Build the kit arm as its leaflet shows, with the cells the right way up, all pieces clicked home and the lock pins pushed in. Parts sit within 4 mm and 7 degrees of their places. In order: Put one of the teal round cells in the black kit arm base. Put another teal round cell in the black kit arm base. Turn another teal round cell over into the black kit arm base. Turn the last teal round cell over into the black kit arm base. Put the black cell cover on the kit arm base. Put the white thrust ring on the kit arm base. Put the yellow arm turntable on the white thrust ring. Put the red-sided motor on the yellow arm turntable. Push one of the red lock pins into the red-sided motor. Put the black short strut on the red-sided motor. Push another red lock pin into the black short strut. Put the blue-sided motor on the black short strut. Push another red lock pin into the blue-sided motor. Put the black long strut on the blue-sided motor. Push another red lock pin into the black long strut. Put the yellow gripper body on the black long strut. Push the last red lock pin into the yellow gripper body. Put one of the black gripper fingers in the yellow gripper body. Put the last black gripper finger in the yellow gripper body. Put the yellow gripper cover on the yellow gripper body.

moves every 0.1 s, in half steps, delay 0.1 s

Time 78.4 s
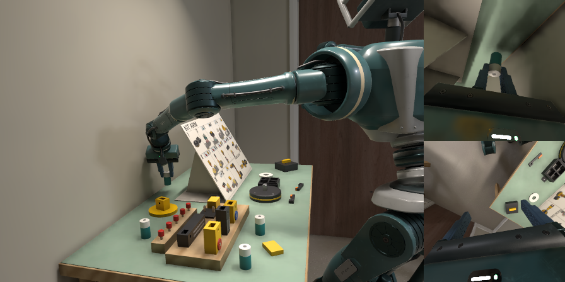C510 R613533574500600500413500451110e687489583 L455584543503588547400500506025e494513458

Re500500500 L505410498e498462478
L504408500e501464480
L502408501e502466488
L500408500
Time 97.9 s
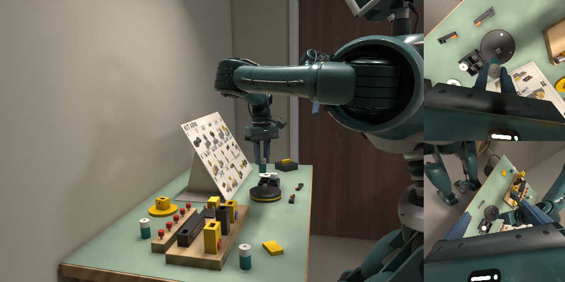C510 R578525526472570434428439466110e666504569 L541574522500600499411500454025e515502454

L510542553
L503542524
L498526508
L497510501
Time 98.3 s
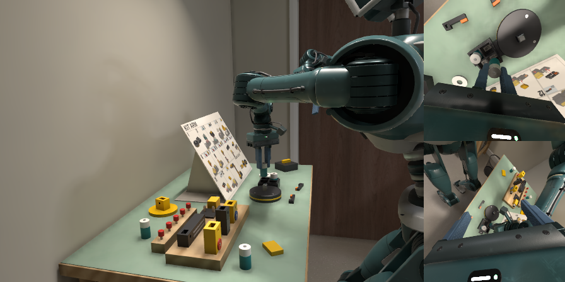C510 R578526526472570434428439466110e666504569 L544582534500600500411500454025e525510464

hold
hold
L502506501
L504512500500502500500e504502502
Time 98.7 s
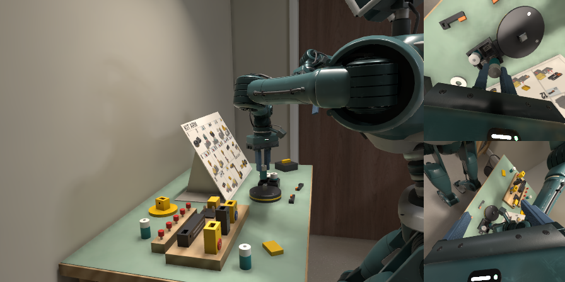C510 R578525526472570434428439466110e666504569 L543583535500600500411500454025e525511464

L503514499e504502505
L501512498e503504504
L500510500e502504501
L500508500
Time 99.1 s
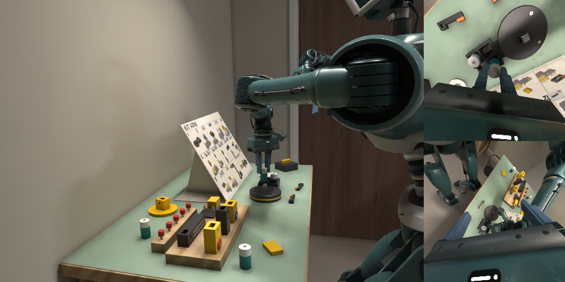C510 R578526526472570434428439466110e666504569 L544586535500600500411500455025e526511464

hold
hold
hold
L500506500
L500514500
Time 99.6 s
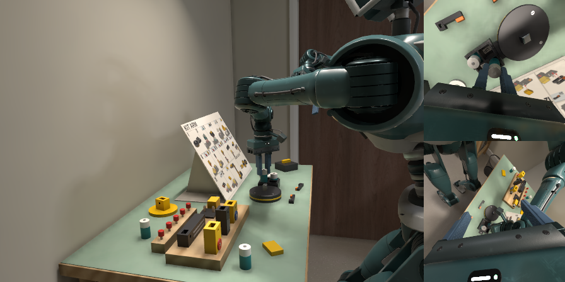C510 R578526526472570434428439466110e666504569 L544587535500600500411500455025e526512464

L502522501
L502526501
L500522500
L500512500
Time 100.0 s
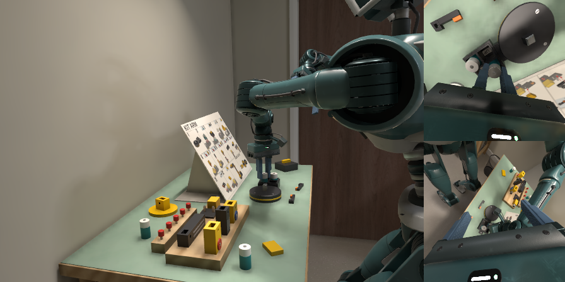C510 R578526526472570434428439466110e666504569 L544592535500600500411500455025e527515465

L500504500
hold
hold
L500504500501500498510
L500504500501500498508
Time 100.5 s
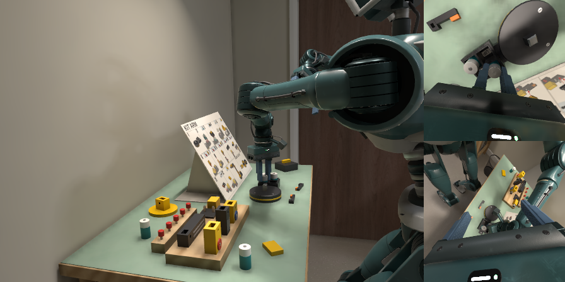C510 R578525526472570434428439466110e666504569 L544593535500600500411500455025e527516465

hold
L500498500
hold
hold
hold
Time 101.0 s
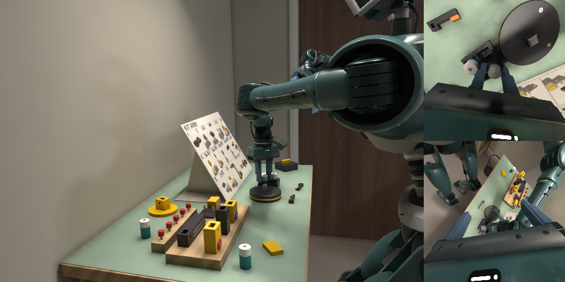C510 R578525526472570434428439466110e666504569 L544593535501600501411501455033e527516464

L500488500
L500472500
L498454495
L497446485498500499517
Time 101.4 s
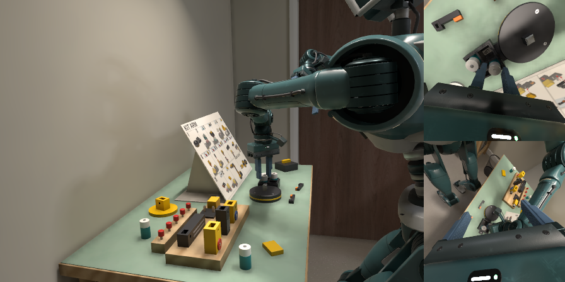C510 R578525526472570434428439466110e666504569 L544589535500600501411501455033e526514464

L489452458496502500500e461458468
L481468426496504500500e443460446
L476478405495506497500e436466434
L475480398493506496500
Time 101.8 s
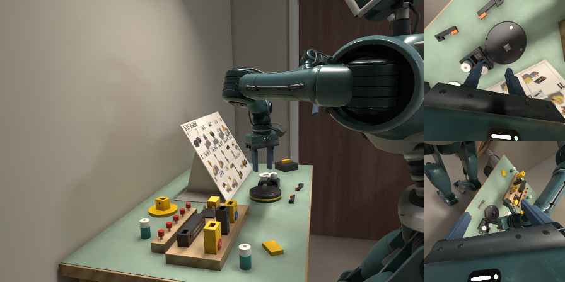C510 R578525526472570434428439466110e666504569 L541580523501600499410500457050e518506457

L474482395492506498500
L473482394492506498500
L473482394492506498500
L473484394493506496500e465476418
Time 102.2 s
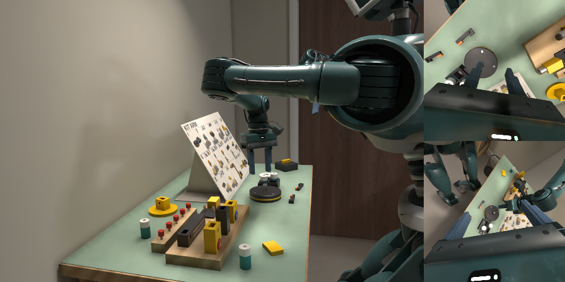C510 R578525526472570434428439466110e666504569 L536576500502600494408499461050e505501440

L474488395493506496500
L474490395492506498500
L474494395492508498500
L474498393492508498500
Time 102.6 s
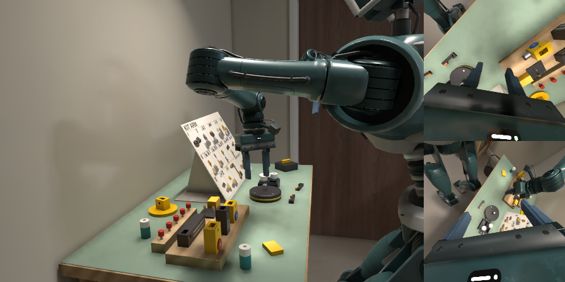C510 R578525526472570434428439466110e666504569 L530573478503599490406499465050e498497421

L473502394492506498500
L473506394492506498500e498496402
L474510393492506498500
L474512395492506498500
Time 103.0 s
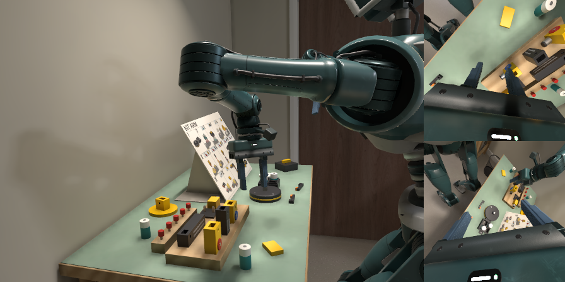C510 R578525526472570434428439466110e666504569 L524574455504599485405499470050e497496399

L474514395492506498500
L473514394492506498500
L473514394492506498500
L474516395492506498500e546516398
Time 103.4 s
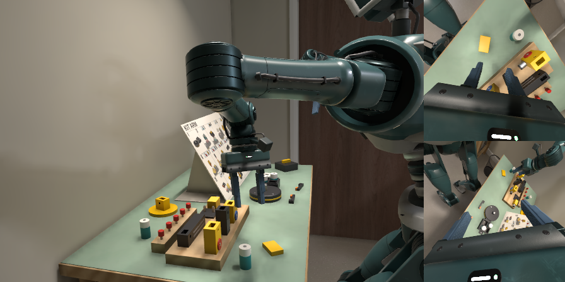C510 R578526526472570434428439466110e666504569 L519576432505598480403499474050e501499376

L476518405495506497500e552526408
L478522418495506497500e550532420
R500500500 L486530442
L494534474
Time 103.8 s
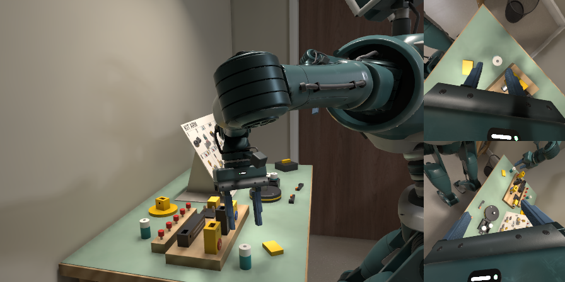C510 R578525526472570434428439466110e666504569 L514581413506597476402501478050e512505355

L497524494497500501500
hold
L500500500
hold
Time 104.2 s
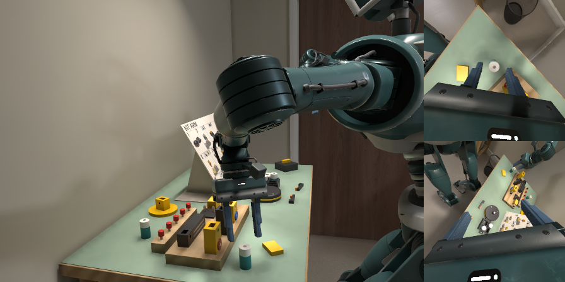C510 R578525526472570434428439466110e666504569 L513585411506597475402500478050e513507354

hold
hold
hold
L499500502
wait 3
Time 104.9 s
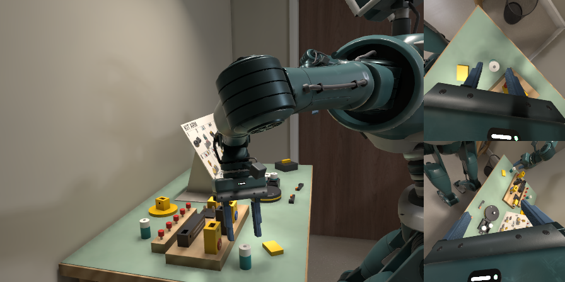C510 R578525526472570434428439466110e666504569 L513585411506597475402500478050e513506354

L501512498
L500524496
L499532497502502501500
L500532500
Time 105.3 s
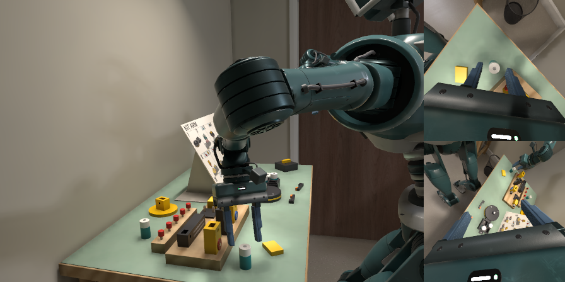C510 R578525526472570434428439466110e666504569 L513588411506597475402500479050e513507354

L500526500500500500500
L500518500
hold
hold
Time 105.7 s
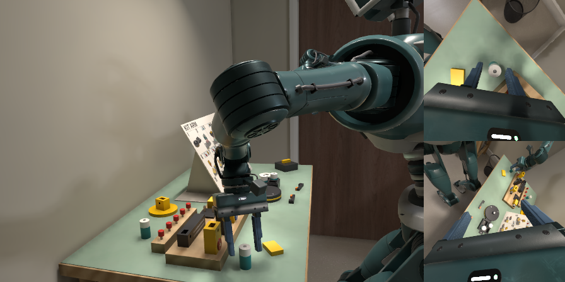C510 R578525526472570434428439466110e666504569 L513593411505597475402500479050e512508356

L500500500500500500460
L500500500500500500460
L500500500500500500460
L500500500500500500464
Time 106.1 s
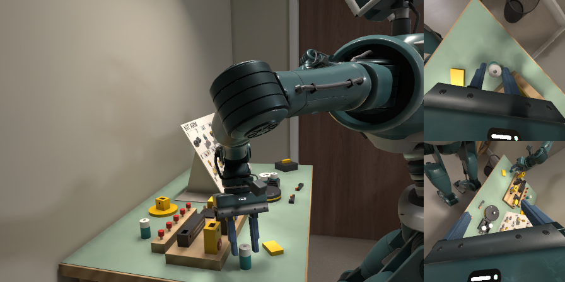C510 R578525526472570434428439466110e666504569 L513593411505597475402500479031e512508356

hold
hold
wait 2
R486508497493502501460 L500484500
R469516495485506503460 L501466503503500499500
